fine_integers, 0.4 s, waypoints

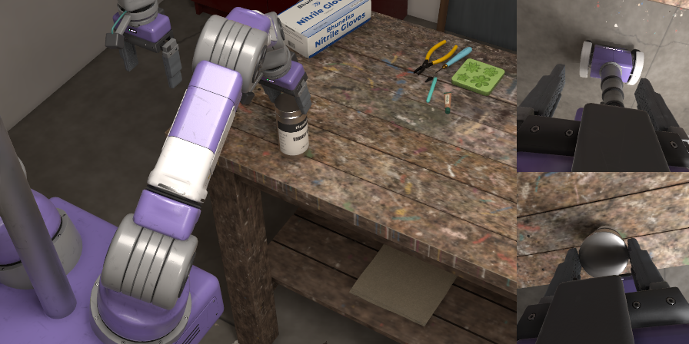R 607 -23 141, 31 0 -95, 0 -100 0, 63. L 406 138 302, 0 0 -100, 0 -100 0, 94. Camera -462 -793 1291, 54 44 -72, 56 -82 -9
60728,-2302,14054,-30984,12,-4982,6322,40643,13785,30207,31416,0,7,9400

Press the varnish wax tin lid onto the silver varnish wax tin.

60630,-2317,12847,-31002,-19,-4937,4661,40679,13785,30185,31416,0,1,9400
